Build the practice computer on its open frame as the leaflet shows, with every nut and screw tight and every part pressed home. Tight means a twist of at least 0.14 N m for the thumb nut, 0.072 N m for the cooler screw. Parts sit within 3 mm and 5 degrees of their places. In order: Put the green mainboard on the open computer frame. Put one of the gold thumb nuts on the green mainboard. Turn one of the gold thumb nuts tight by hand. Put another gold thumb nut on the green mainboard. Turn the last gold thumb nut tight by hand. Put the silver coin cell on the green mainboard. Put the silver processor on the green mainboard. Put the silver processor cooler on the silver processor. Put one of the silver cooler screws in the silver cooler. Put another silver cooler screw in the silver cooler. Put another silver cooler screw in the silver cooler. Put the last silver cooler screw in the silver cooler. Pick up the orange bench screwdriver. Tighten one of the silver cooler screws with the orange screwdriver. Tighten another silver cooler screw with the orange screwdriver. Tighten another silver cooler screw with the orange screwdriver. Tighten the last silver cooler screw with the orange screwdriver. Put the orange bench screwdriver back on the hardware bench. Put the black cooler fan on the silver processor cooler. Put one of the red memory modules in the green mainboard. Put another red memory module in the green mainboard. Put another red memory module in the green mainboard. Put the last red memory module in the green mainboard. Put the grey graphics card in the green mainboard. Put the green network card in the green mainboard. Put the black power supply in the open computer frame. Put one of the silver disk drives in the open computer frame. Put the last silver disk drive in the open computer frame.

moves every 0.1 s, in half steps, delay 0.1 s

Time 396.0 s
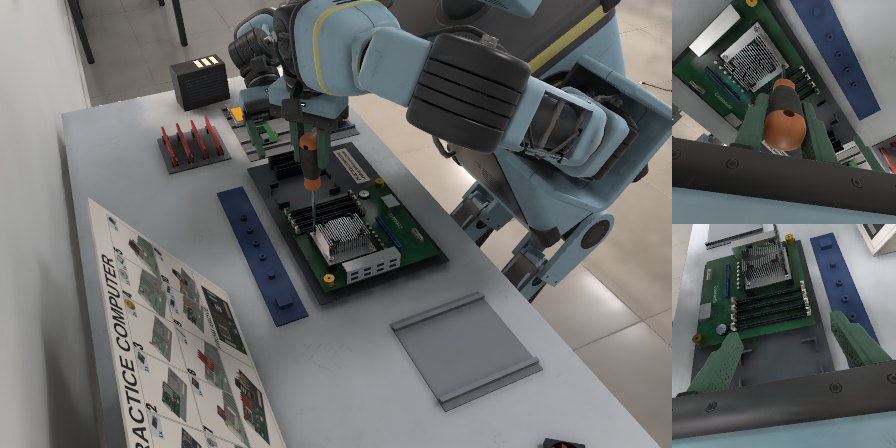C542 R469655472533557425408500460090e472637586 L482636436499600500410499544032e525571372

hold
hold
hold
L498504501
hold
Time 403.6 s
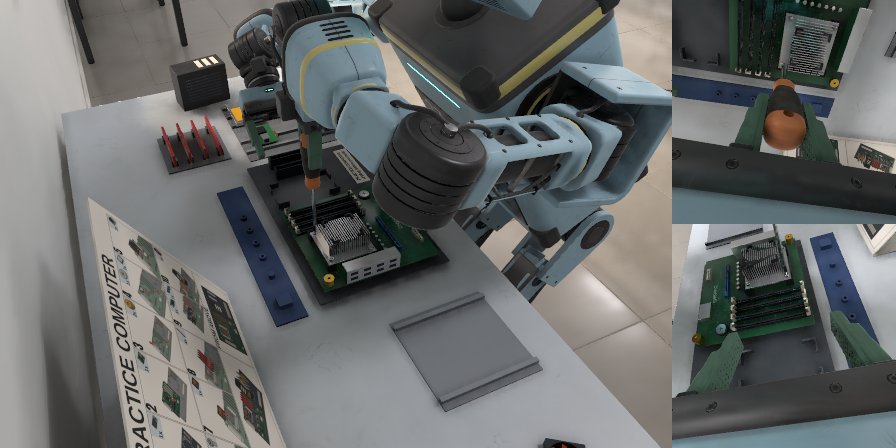C542 R469655472533557425408500460090e472637586 L483635435499600499549499413032e518590368

L498500501499412498500
L498500501500410500500
L500500500500410500500e508478502
L499500498500412500500
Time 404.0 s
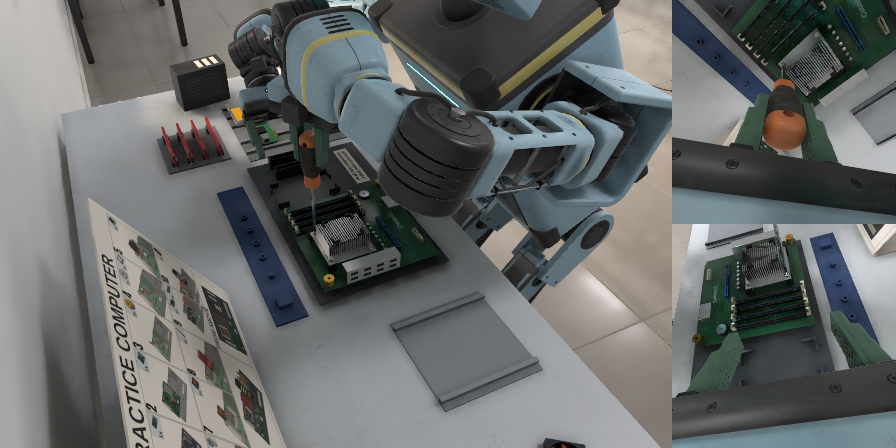C542 R469655472533557425408500460090e472637586 L482635435501600499593499463032e519585368

L499498503498412501500
L500500500500410500500
L500500500500410500500
L499500498500410500500
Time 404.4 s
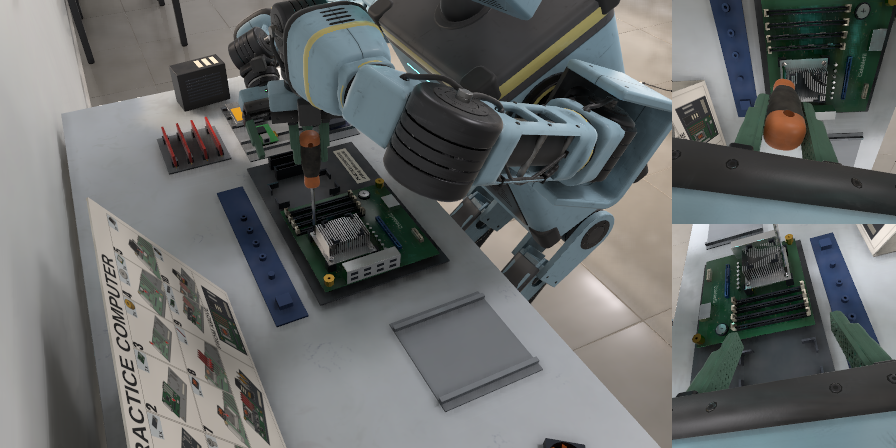C542 R469655472533557425408500460090e472637586 L482635435501600499595499530032e520582369

L502498499501410502500
L500500500500410500500e509476504
L500500500500410500500
L500500500500410500500
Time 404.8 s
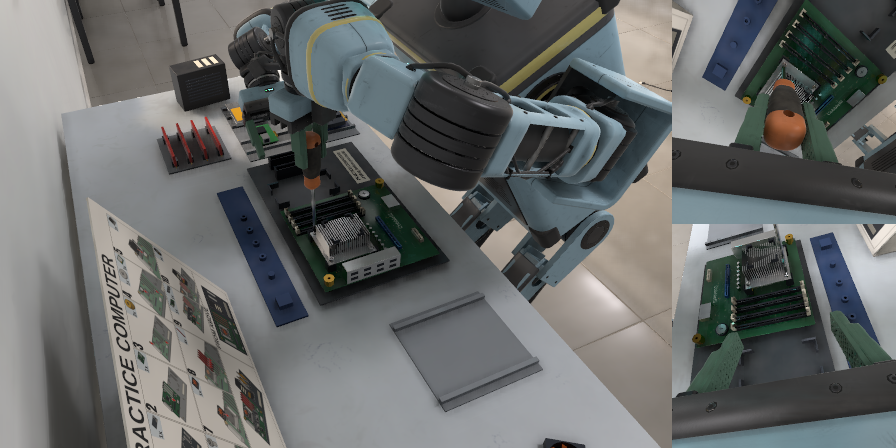C542 R469655472533557425408500460090e472637586 L482635435501600500555500584032e522577370

L500500500500412500500e511474507
L500498500500412500500
L502498503498410501500
L502500503498410501500e504492502
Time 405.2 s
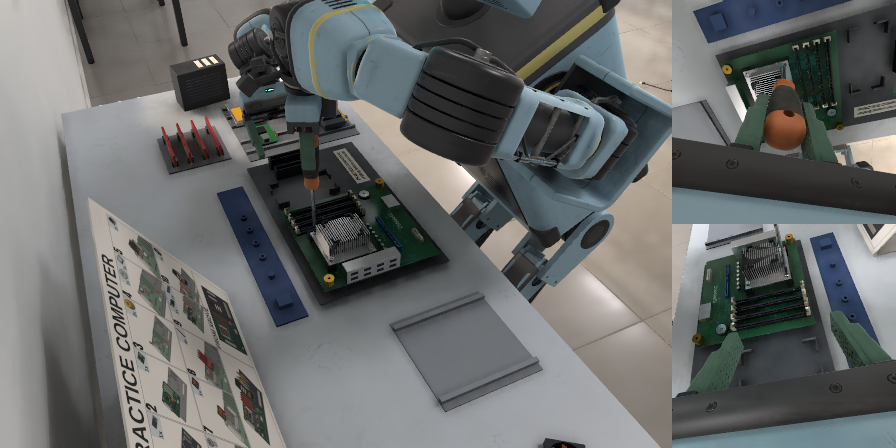C542 R469655472533557425408500460090e472637586 L482635435501600500490500600032e524572371

L500500500500410500500
L501500497501410502500e500506496
L499498498501410502500
L498500501500410500500e501496502
